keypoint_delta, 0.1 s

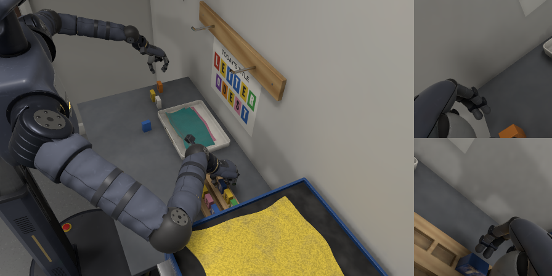R 92 924 682, 2 100 -3, 91 0 42, 31, tips 15 24 125, 24 70 125, 7 70 125, -10 41 65, -21 40 59. L -193 890 1300, 0 100 0, -89 0 -45, 32, tips 15 -23 124, 24 -71 125, 6 -71 126, -10 -40 66, -21 -39 59. Base. Camera 1011, 3 72 70, 100 -4 0

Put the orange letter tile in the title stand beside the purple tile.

R500481500t500500500i500500500m500500500r500499501l500499501 L500500500504500501496500497t500500500i500500500m500500500r500500500l500500500 B500500500
